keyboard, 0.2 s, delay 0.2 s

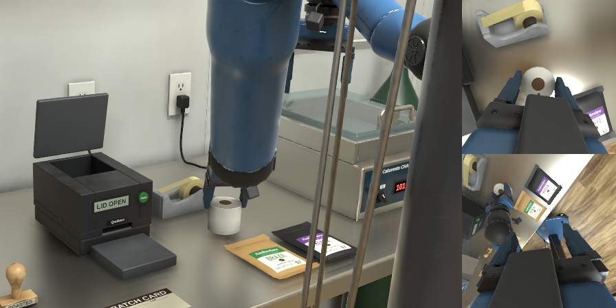R 175 273 1276, 0 100 0, 100 0 -10, 94. L 24 547 1380, -11 87 48, 98 0 22, 68. Camera 620, 2 31 95, 100 -7 0

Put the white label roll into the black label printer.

L> a3 r46 q2 x10
